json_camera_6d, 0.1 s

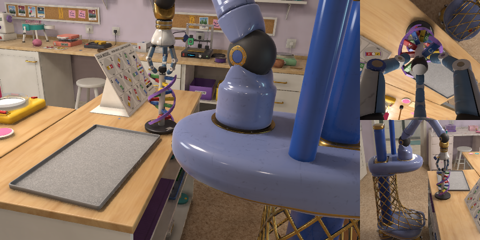R -66 -193 1156, -5 92 38, -10 37 -92, 42, tips 0 -29 147, 25 15 146, -25 15 146. Base. Camera 1270, 4 -92 -38
{"arm": {"position": [-0.066, -0.193, 1.156], "rotation": [0.993, 0.085, -0.078, -0.104, 0.371, -0.923], "gripper": 0.042, "thumb": [0.000, -0.029, 0.147], "index": [0.025, 0.015, 0.146], "middle": [-0.025, 0.015, 0.146]}, "base": [0.000, 0.000, 0.000]}

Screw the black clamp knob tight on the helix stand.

{"arm": {"position": [-0.066, -0.193, 1.156], "rotation": [0.993, 0.088, -0.083, -0.109, 0.371, -0.922], "gripper": 0.040, "thumb": [0.000, -0.026, 0.147], "index": [0.023, 0.014, 0.146], "middle": [-0.025, 0.014, 0.146]}, "base": [0.000, 0.000, 0.000]}
